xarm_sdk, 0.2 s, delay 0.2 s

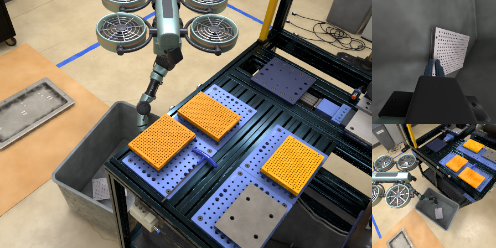R 506 -246 34, 20 -62 -76, 8 -76 64, 6. Camera 1616 -113 1966, -63 11 -77, 8 99 7
arm.set_servo_cartesian([505.6, -245.7, 33.8, 139.9, -6.1, 11.0])
arm.set_gripper_position(66)

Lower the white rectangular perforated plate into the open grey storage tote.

arm.set_servo_cartesian([505.0, -246.3, 32.8, 139.9, -6.0, 11.0])
arm.set_gripper_position(44)
